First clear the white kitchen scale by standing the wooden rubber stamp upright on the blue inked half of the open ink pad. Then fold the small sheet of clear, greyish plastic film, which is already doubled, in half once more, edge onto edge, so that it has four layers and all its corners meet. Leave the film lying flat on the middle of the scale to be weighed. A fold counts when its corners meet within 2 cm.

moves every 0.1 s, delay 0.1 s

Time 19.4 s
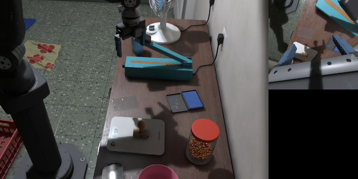C544 R496677488500600500576500565110

hold
R500502496
R501504490501500501491
R503508480501499501500
R504513470502499502483
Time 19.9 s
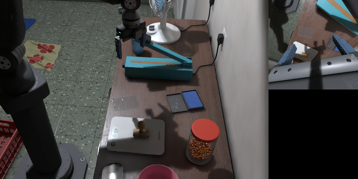C544 R496678485499600501576500565110

R505518460503498503500
R506520453503498503475
R506521451503498503500
R506521450503498503492
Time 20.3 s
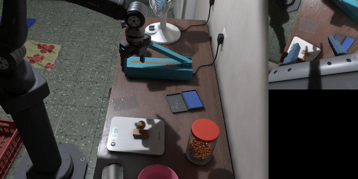C544 R499685468496600505574500567085

R507521450503498503500
R507521450503498503492
R506522450503498503500
R506522449503498503491
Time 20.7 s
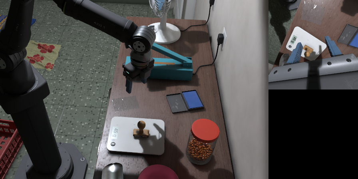C544 R502694448491599510572500569069

R506520452502498502500
R506518457502499502500
R504514467502499502500
R503510477
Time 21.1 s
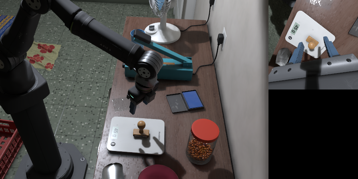C544 R504702429487598513571500571060

R501505488500499501500
R501502495
hold
R500500500
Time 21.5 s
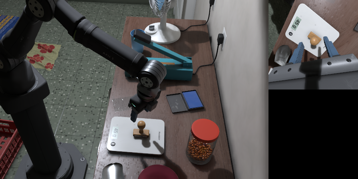C544 R505704424485598514570500571060

hold
R500503500
R501508499
R501517497
R501526496
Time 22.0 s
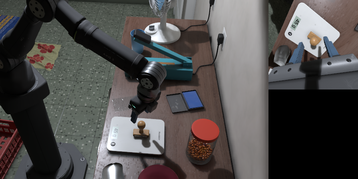C544 R505706424486598514570500571060

R501530496
R501532498
R501527499
R500519500
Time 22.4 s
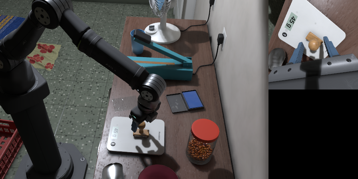C544 R506718423485598514570500571060

R500510500
R500504500
hold
hold
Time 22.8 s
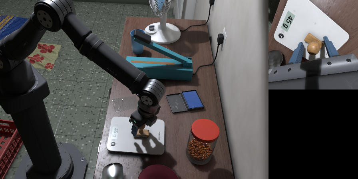C544 R506722423485598514570500571060

R500500500500500500460
R500500500500500500460
R500500500500500500460
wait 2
R500500500500500500460
R500500500500500500490
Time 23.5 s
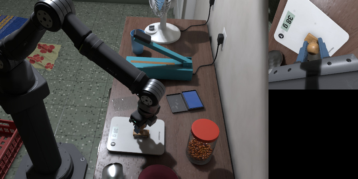C544 R506722423485598514570500571030

R500500500500500500490
R500500500500500500490
hold
hold
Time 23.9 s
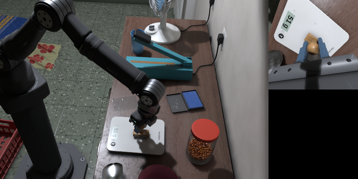C544 R506722423485598514570500571030

hold
hold
R501493500
R504486502
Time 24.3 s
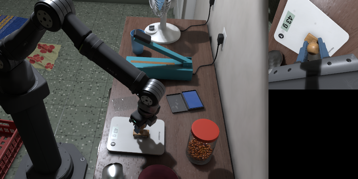C544 R506722423485598514570500571030

R510480508500502500500
R516480515500506500500
R526486523500514500500
R534495530500523500500
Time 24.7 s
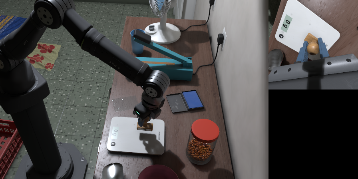C544 R511715427486598514574500567030

R540502533500527500500
R543503536500528499500
R544503537500528499500
R544503537500528499500
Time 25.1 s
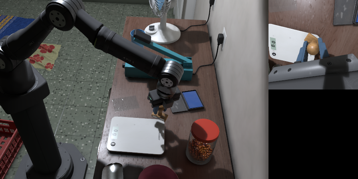C544 R527715441493598518594501534029

R544502536500528499500
R546503538500528499500
R544503537501528500500
R543503536501528500500
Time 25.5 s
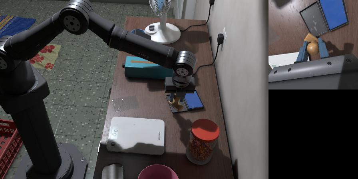C544 R545716457501598519600500495030

R541502534500526499500
R536502529500523499500
R527502522500517499500
R518501514500511500500
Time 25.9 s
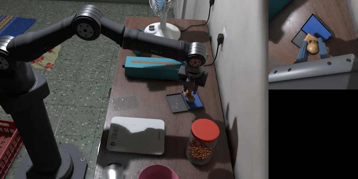C544 R561717470507598518592500461030

R509500506500506500500
R503501502
hold
hold
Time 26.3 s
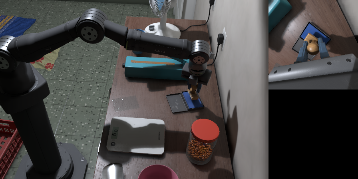C544 R564717473509598518589500454030

R501504500
R502509500
R502512500
R502512500
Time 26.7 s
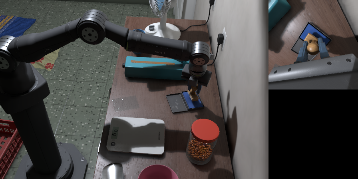C544 R565719473509598518589500454030

R501511500
R501509500
hold
R500502500
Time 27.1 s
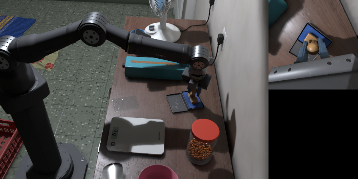C544 R565723473509598518589500454030

hold
hold
R499502500500500500530
hold
hold
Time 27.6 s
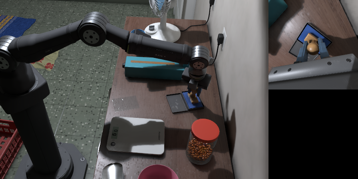C544 R565723473509598518589500454030

R500501500
hold
hold
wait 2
R500494498
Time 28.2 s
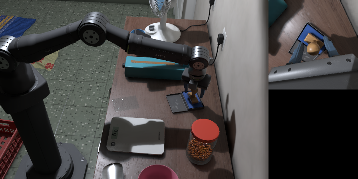C544 R565724473509598518589500454060

R499486497
R497473495
R494466494500499500497
R483466493499496500500
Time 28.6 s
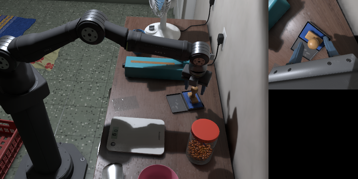C544 R564716471509598518589500454060

R470475493498493500500
R457489494496489501500
R451505496496487501491
R447512498496485501500
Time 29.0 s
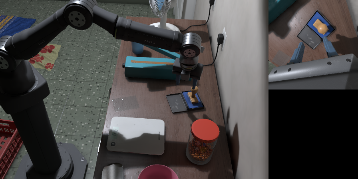C544 R551709469507599515594499465048

R447513498496485501496
R446513498495485501500
R445513497495486501496
R447513498496486502500
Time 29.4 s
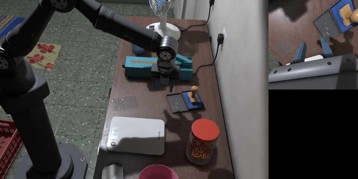C544 R529714467504599510599497486039

R447513498496486502495
R448513497496485501500
R447513497496485501495
R452512498496487501500
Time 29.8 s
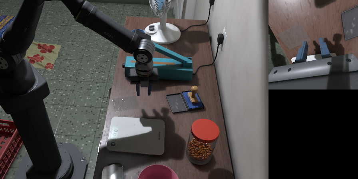C544 R507719466502600505600498507029

R458510498496489501500
R469507498497492501500
R480505499499495501500
R490502500
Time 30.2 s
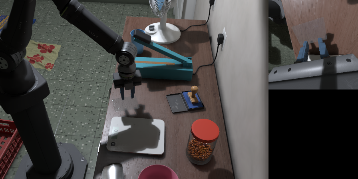C544 R492723465500600500598500521030

R497501500500499501500
hold
hold
R501505497
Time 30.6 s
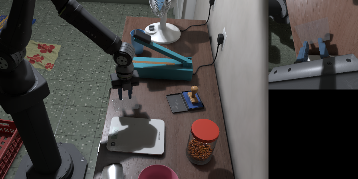C544 R490724465500600500597500523030

R502511492
R503516488
R504518486
R504517488
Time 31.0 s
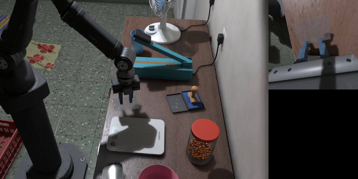C544 R491728462499600500597501523030

R502513493
R501511497
R501509498
R500506499
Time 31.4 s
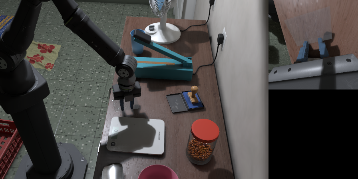C544 R492734459499600500597500523030

R500502500
hold
R500501500500500500497
hold
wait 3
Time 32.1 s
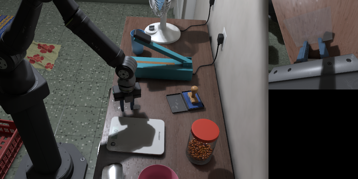C544 R492734459500600500597500523030

R499501500500500500497
hold
hold
R500501500500500500497
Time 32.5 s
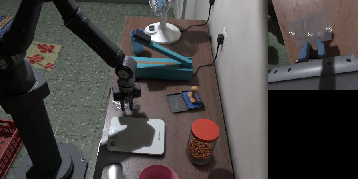C544 R492734459500600500597500523024

hold
R500501500499500500497
hold
R500501500500500500500
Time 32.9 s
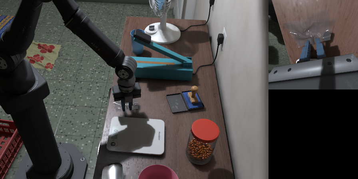C544 R492734459500600500597500523018

hold
R500501500500500500497
hold
hold
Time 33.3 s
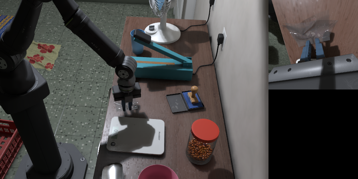C544 R492734459500600500597500523015

hold
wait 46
R500501500500500500497
hold
hold
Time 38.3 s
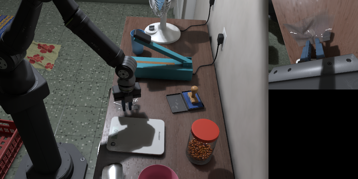C544 R492734459500600500597500523015

hold
R500501501500500500497
hold
hold
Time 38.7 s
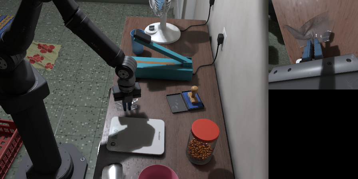C544 R492734459500600500597500523008

hold
R500501500500500500497
hold
R500501500500500500505
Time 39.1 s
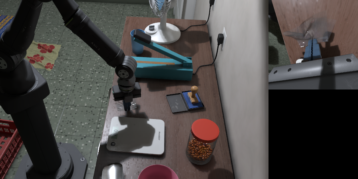C544 R492734459500600500597500523002

hold
hold
hold
hold
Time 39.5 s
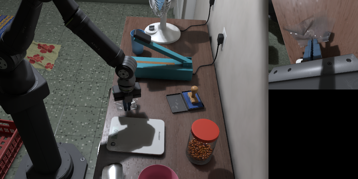C544 R492734459500600500597500523004

hold
R500498500
R500495500500500500524
hold
R500498500
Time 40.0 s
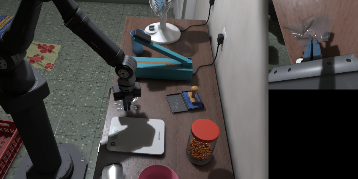C544 R492734459500600500597500523004

hold
hold
hold
R500499500500501500517
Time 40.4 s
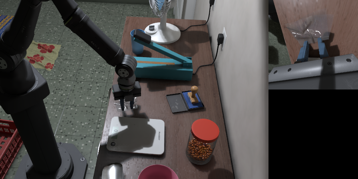C544 R492733459500600500597500523028

R500496500
R500492500500500500537
R499488502
R499487505500500500540
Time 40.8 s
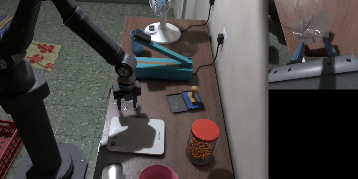C544 R492732459500600500597500522066

R499489507500500500528
R499492507
R499496504
hold
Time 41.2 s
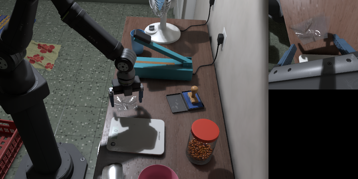C544 R491727461500600500597500522110

hold
hold
R501506498500498500500
R501512497500496500500
R502516496500495500500
